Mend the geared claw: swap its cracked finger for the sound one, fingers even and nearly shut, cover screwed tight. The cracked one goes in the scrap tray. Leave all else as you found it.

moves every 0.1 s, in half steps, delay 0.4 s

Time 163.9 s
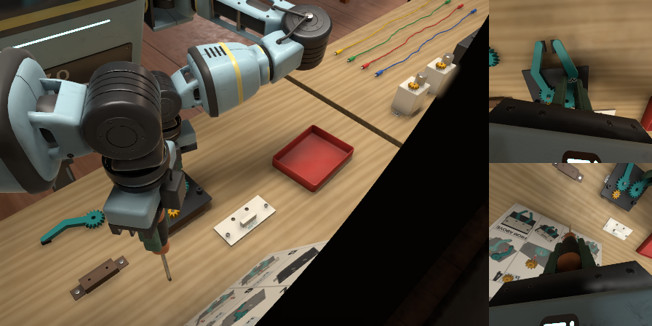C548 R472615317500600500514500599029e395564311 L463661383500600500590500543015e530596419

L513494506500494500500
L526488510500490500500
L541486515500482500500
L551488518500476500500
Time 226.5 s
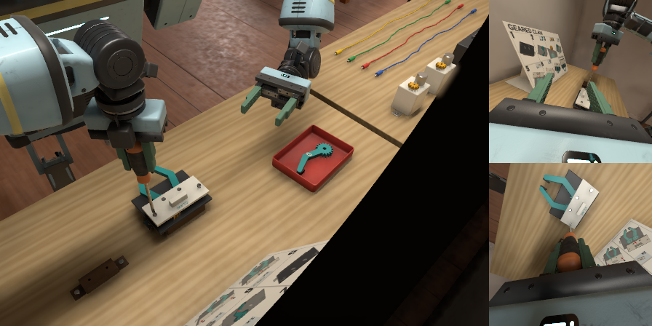C548 R457624357501600500600499505029e394562311 L509624392453500412412500547066e533560484

R500500500500394500500
R499498502500394500500
R501500503499394502500
R501500503499398502500
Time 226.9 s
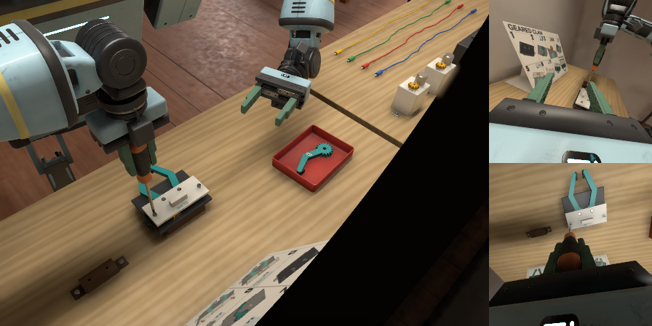C548 R457624357500600500567500574029e395566311 L509624391453500412412500547066e533560484

R499500502500416500500e501506498
R500500500500440500500
R499500497500468500500
R502496501500488500500
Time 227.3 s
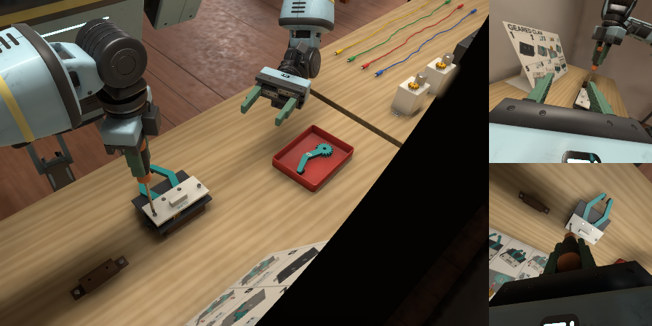C548 R457624357500600500495500600029e396570310 L509624392453500412412500547066e533560484

R500500500500498500500
hold
hold
R499504502
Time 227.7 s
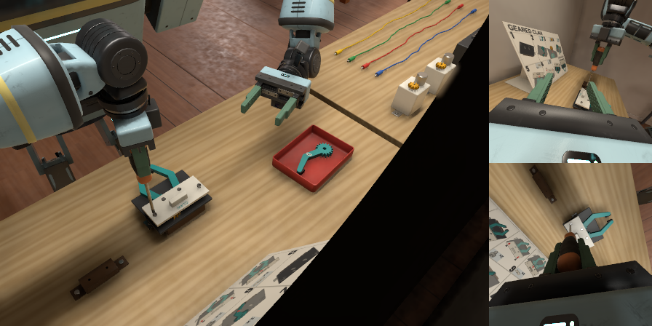C548 R457624357500600500459500591029e396571310 L509624392453500412412500547066e532560483

R501506503
R501508503
R500506500
R500506500
R500506500
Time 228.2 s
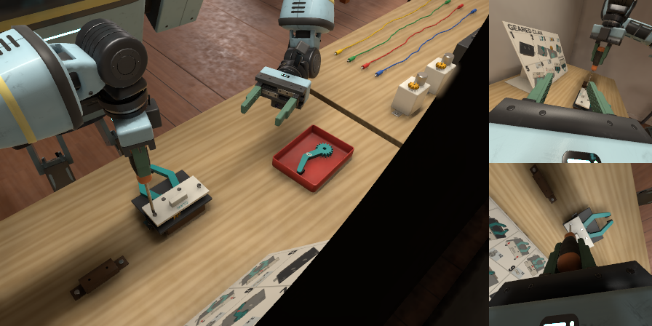C548 R457624357500600500459500591029e396571310 L509624392453500412412500547066e532560483

hold
R501506498
hold
hold
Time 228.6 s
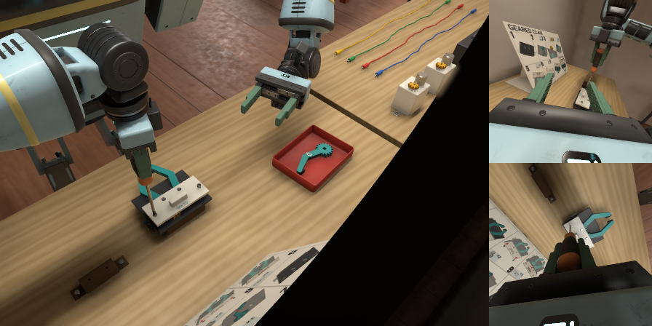C548 R457626357500600500459500591029e396572310 L509624392453500412412500547066e532560483

hold
hold
hold
R501506498500522500500
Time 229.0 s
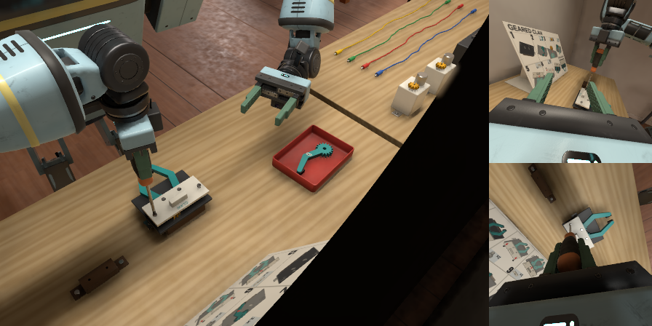C548 R457626357499600500459499591029e396572310 L509624392453500412412500547066e532560483

R501506498500546500500
R500506500498574499500
R498506499498594499500e496486501
R499506497500604500500
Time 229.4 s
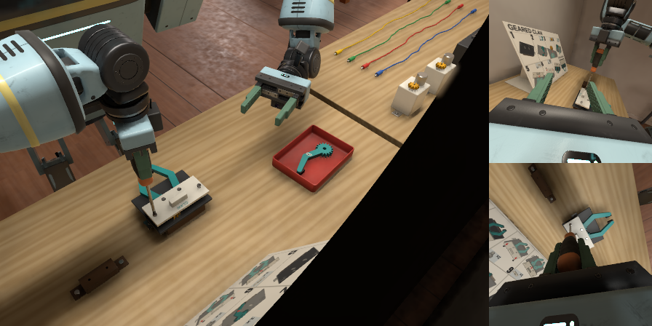C548 R457626357499600500460499592029e396572310 L509624392453500412412500547066e532560483

R501506498500608500500
R499506497500606500500
R499506497500606500500e497484501
R498506499500606500500
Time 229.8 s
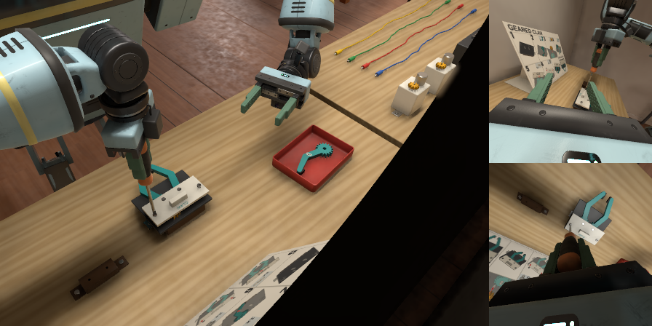C548 R457626357500600500517500599029e396570310 L509624392453500412412500547066e533560484

R497506501498606499500
R498506499500606500500
R500506500500606500500e499484504
R499506502500606500500
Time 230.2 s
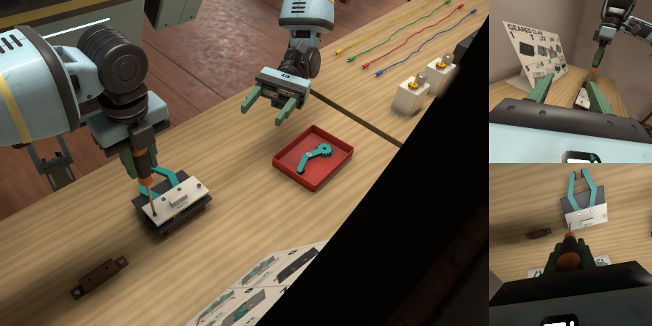C548 R457626357500600501582499557029e395568310 L509624392453500412412500547066e533560484

R499506502500606500500
R499506502500606500500e498480506
R499506502500608500500
R499506502500608500500
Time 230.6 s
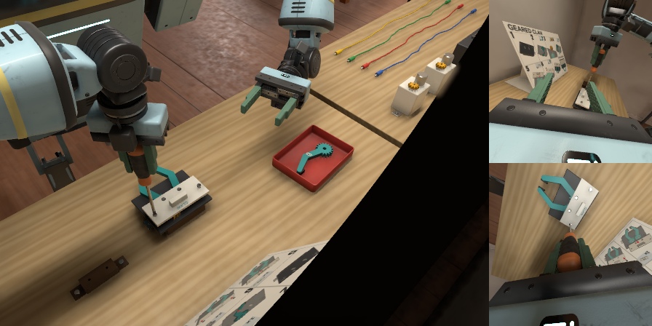C548 R457626357501600500600499493029e395564311 L509624392453500412412500547066e533560484

R497506501501606498500
R497506501501606498500e498478506
R501506498502606501500
R502506501502606501500
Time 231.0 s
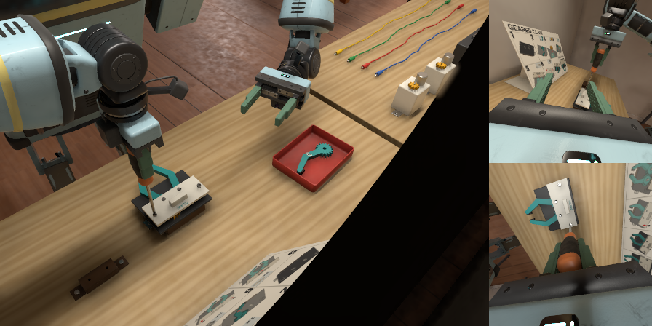C548 R457626357500600499557499418029e395560313 L509624392453500412412500547066e532560483

R501506503500606500500e502476513
R499506502500604500500
R501506503500602500500
R501506503500586500500
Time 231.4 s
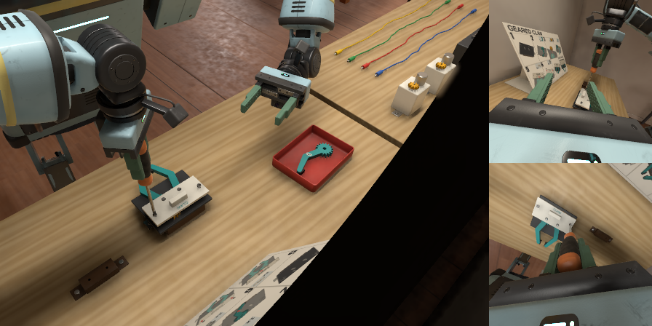C548 R457626357500600500482500402029e394555314 L509624392453500412412500547066e533560484

R501506503500562500500
R501506503500532500500
hold
R500506500
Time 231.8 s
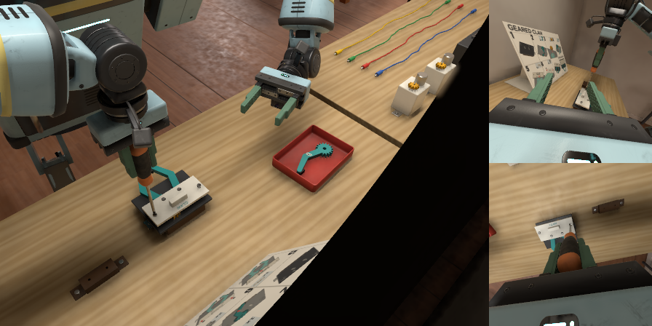C548 R457626357500600499425499434029e395550317 L509624392453500412412500547066e533560484

R499506497503500499500
hold
hold
R500500500
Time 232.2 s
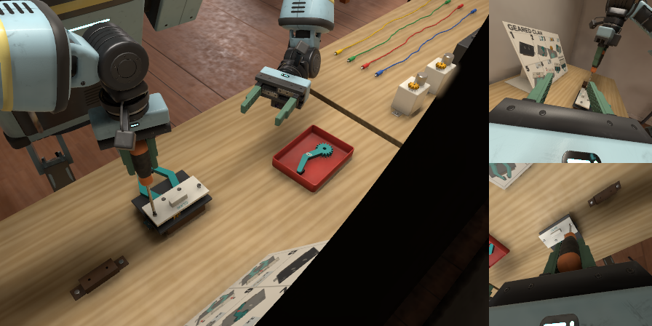C548 R457626357499600498409499458029e395548318 L509624392453500412412500547066e533560484

R500496500
R500492500
R500490500
hold
hold
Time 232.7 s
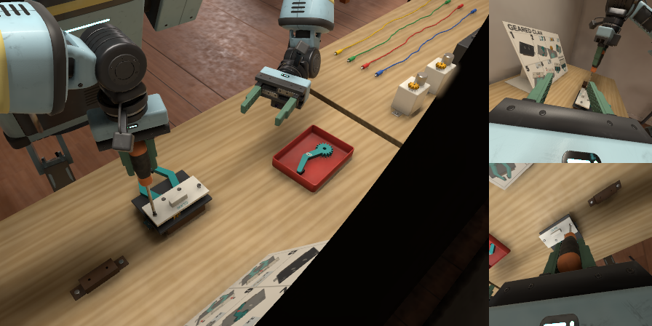C548 R457626357500600499409500459029e395548318 L509624392453500412412500547066e533560484

hold
R500498500500478500500e502500501
R500498500500452500500
R500500500500426500500
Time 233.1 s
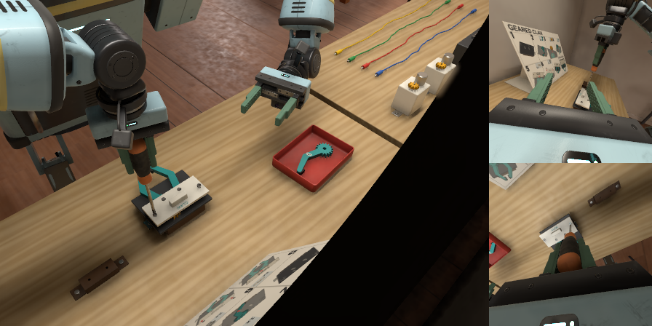C548 R457625357500600500409500459029e394548318 L509624392453500412412500547066e533560484

R500500500500406500500
R500498500500398500500
R500500500500396500500e501520492
R498500499500394500500
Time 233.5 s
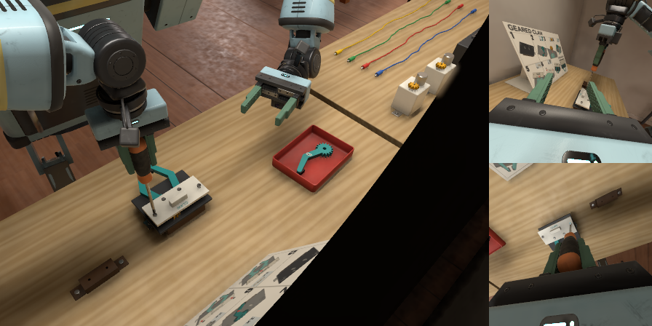C548 R457624357500600499417500444029e394548317 L509624392453500412412500547066e533560484

R501498498500394500500
R499498497500394500500
R499500497500394500500e502520492
R501502498500394500500
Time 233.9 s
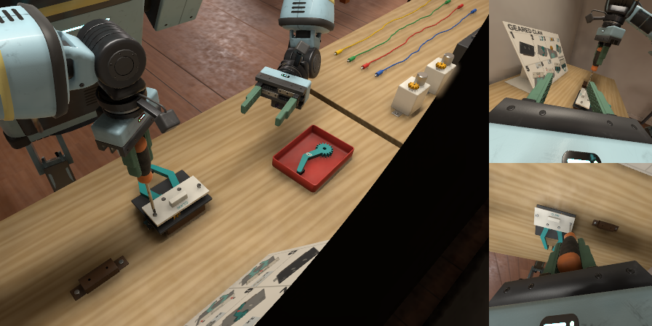C548 R457624357500600499466499406029e394554315 L509624391453500412412500547066e533560484

R503502499500394500500
R499506502499396502500
R500498500500396500500
R500500500500394500500e501514496
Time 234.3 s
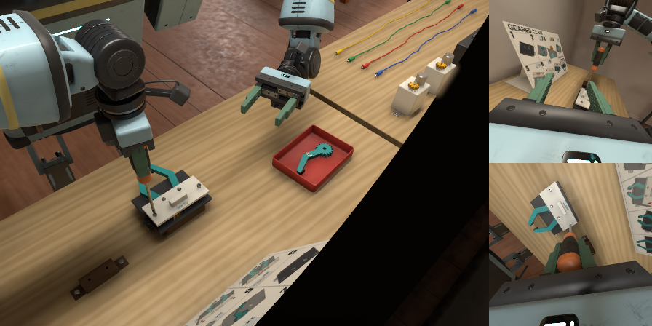C548 R457624357500600500552499414029e394559312 L509624391453500412412500547066e533560484

R501500498500394500500
R501498498500394500500
R502498501500394500500
R504500501499394502500
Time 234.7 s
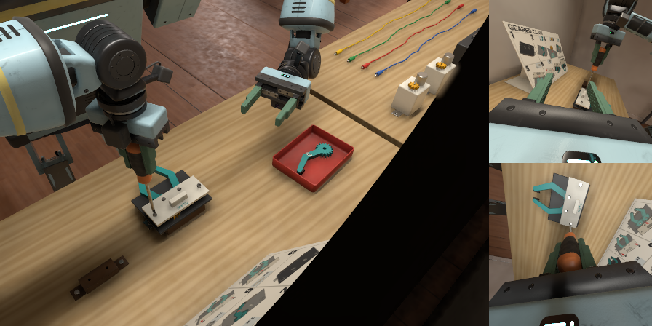C548 R457624357500600500597499476029e395564311 L509624392453500412412500547066e533561484

R504500501499394502500e504510499
R500500500500394500500
R499500502500394500500
R500498500500396500500
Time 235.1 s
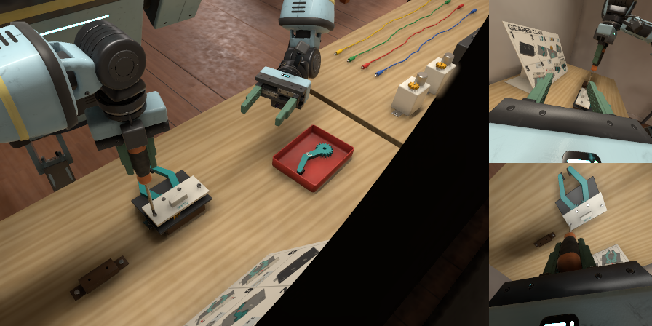C548 R457624357501600500586499552029e395567310 L509624392453500412412500547066e533560484

R500498500500398500500e503508499
R499498502500416500500
R499498502500440500500
R502496501500468500500
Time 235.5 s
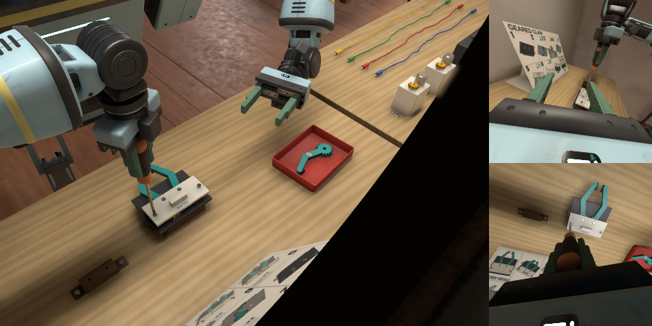C548 R457624357500600500533500594029e396570310 L509624392453500412412500547066e533560484

hold
hold
hold
hold
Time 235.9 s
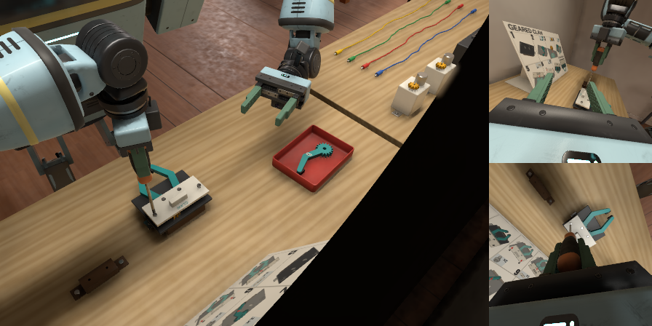C548 R457624357500600500463500593029e396572310 L509624392453500412412500547066e532560483

R500502500
R502506501
R499508502
R499508502
R500506500
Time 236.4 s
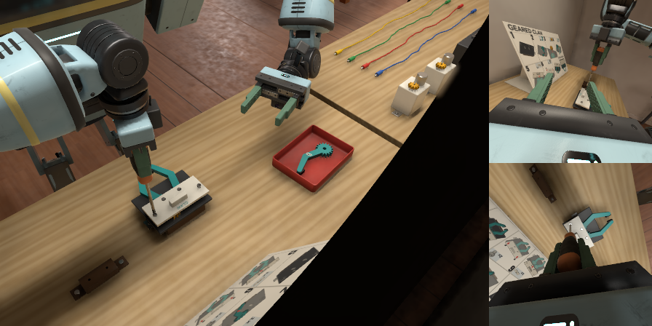C548 R457624357499600500459500591029e396573310 L509624392453500412412500547066e532560483

R500506500
R500506500
hold
hold
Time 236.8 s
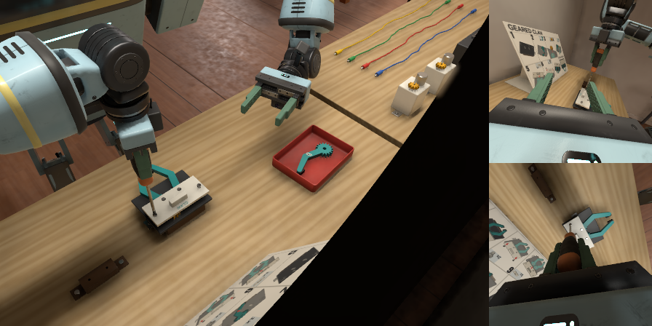C548 R457626357499600500459500591029e396574310 L509624392453500412412500547066e532560483

R496506499501520498500
R497506497501546498500
R501506498500574500500
R503506499499594502500
R499506497500604500500e499484502
R499506497500608500500
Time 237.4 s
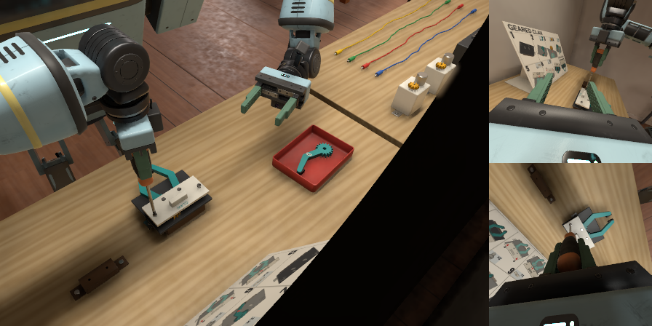C548 R457626357500600500464500593029e396574310 L509624392453500412412500547066e532560483

R499506497500608500500
R498506499500606500500
R498506499500606500500
R497506501500608500500e499482504
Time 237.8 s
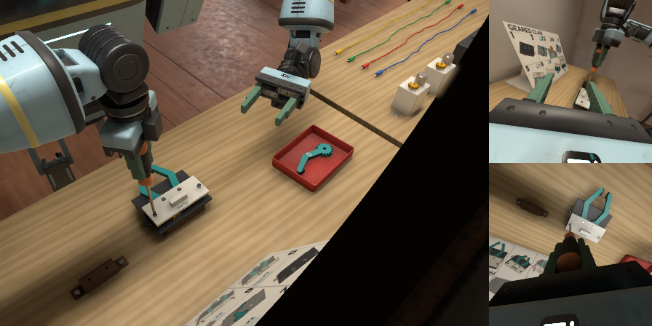C548 R457626357500600500517500599029e396572310 L509624392453500412412500547066e532560483

R497506501500608500500
R497506501500606500500
R499506497502606501500e499484504
R498506499502606501500
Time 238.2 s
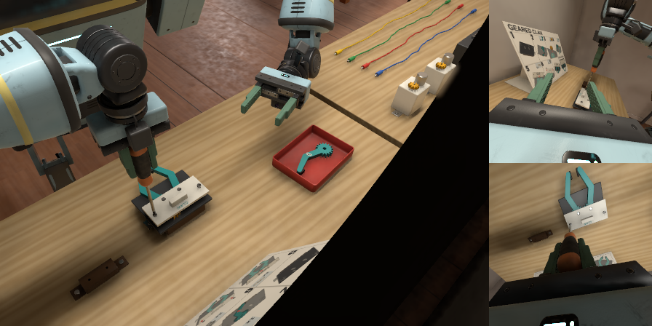C548 R457626357501600500587499550029e395569310 L509624392453500412412500547066e532560483

R498506499502608501500
R499506502500606500500
R499506502500606500500e501478509
R499506502500606500500
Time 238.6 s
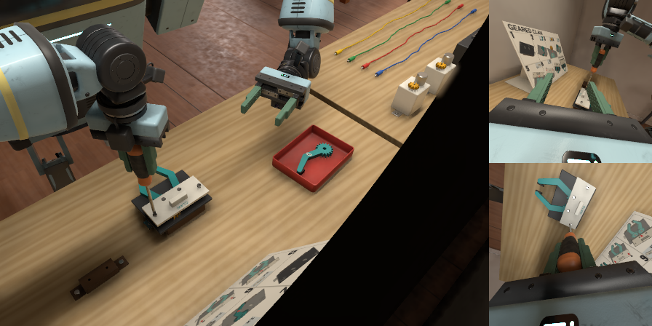C548 R457626357501600499596499474029e395565311 L509624392453500412412500547066e532560483

R499506502500606500500
R499506502500606500500
R501506503500608500500e501476511
R502506501502606501500
